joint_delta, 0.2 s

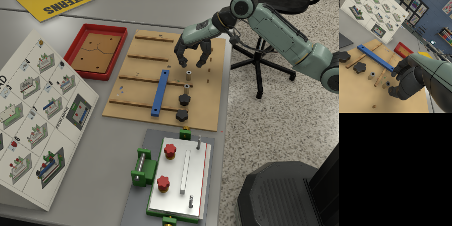R joints 32 6 111 13 -79 -18, 560 -221 999, 6 -1 -100, 98 -21 6, 31, tips 19 31 149, 31 81 150, 8 81 150, -13 48 79. Torso joints 784. Base. Camera 669 587 1705, -2 -64 -77, -100 4 0

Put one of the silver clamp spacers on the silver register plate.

R499499501499500501499t500500500i500500500m500500500r500501499 B500500500
